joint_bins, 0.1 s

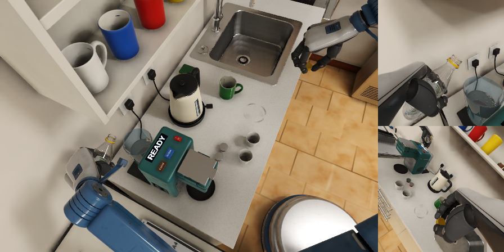R joints 114 22 -110 111 -91 40 -153, 621 129 297, 4 -3 -100, 42 91 -1, 18, tips 21 43 176, 33 76 177, 8 86 177, -15 61 80, -31 60 72. L joints -17 58 54 84 68 -69 7, 525 932 223, 30 -19 -93, -80 -58 -14, 0, tips 22 -49 173, 32 -75 178, 6 -66 174, -17 -71 171, -38 -91 155. Torso joints 504. Camera 166 699 979, 47 -10 -88, -30 -95 -5

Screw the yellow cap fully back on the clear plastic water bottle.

128 128 128 128 128 128 128 4 128 128 128 128 128 128 128 128 128 128 128 128 128 128 128 128 128 128 128 128 128 128 0 128 128 128 128 128 128 128 128 128 128 128 128 128 128 128 128
